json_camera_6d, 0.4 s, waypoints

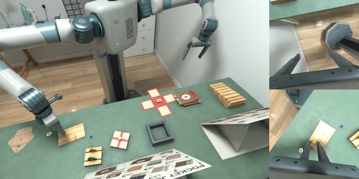R -394 219 731, 5 70 72, 71 48 -51, 26. L 436 -246 1040, -7 54 84, -98 12 -16, 128. Base. Camera 707, -4 -69 -72
{"right": {"position": [-0.394, 0.219, 0.731], "rotation": [0.705, -0.532, 0.470, 0.708, 0.484, -0.515], "gripper": 0.026}, "left": {"position": [0.436, -0.246, 1.040], "rotation": [0.189, 0.834, -0.518, -0.979, 0.121, -0.162], "gripper": 0.128}, "base": [0.000, 0.000, 0.000]}

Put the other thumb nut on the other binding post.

{"right": {"position": [-0.393, 0.237, 0.751], "rotation": [0.705, -0.528, 0.474, 0.708, 0.489, -0.509], "gripper": 0.026}, "left": {"position": [0.436, -0.246, 1.040], "rotation": [0.189, 0.835, -0.517, -0.979, 0.121, -0.162], "gripper": 0.128}, "base": [0.000, 0.000, 0.000]}
